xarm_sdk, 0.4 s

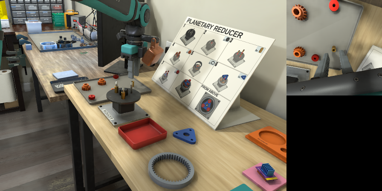R 597 440 58, 0 0 -100, 83 56 0, 26. Camera 255 -378 394, 39 81 -43, 91 -41 5
arm.set_servo_cartesian([597.4, 439.7, 57.9, -179.9, -0.1, 123.7])
arm.set_gripper_position(200)

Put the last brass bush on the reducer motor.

arm.set_servo_cartesian([596.3, 440.5, 50.7, -180.0, -0.1, 123.7])
